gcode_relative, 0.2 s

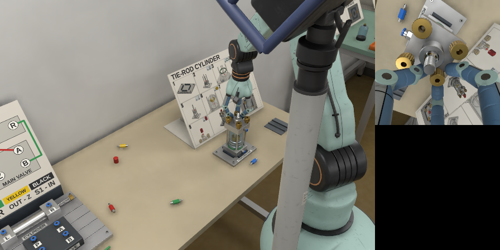R 436 -125 157, 0 0 -100, 99 16 0, 25, tips 0 -20 146, 18 10 147, -18 10 147. Base. Camera -307 653 916, 64 -47 -61, -60 -80 0

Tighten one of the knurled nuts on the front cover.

G91 G1 X0.1 Y0.0 Z2.1 A0.0 B0.0 C6.0 S24.4
